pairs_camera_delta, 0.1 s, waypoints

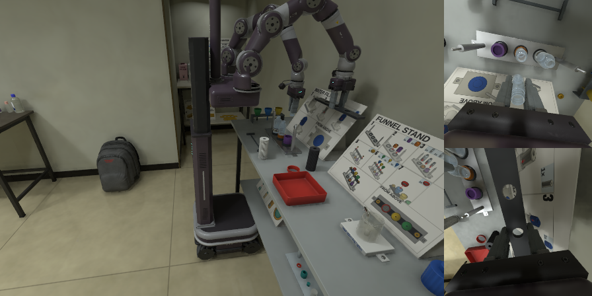R 534 -198 1000, 0 89 46, 99 -7 14, 38. L 381 -206 1155, 0 88 47, -15 -46 87, 26. Base. Camera 533, 0 -89 -46

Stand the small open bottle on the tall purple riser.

R: position x=+0 y=+0 z=+0 rotation rx=+0.2 ry=+0.3 rz=+0.4 grip=-9 | L: position x=-30 y=+61 z=-39 rotation rx=-0.6 ry=+0.2 rz=+0.3 grip=-10 | base forward=+0 left=+1 turn_left=+0.0
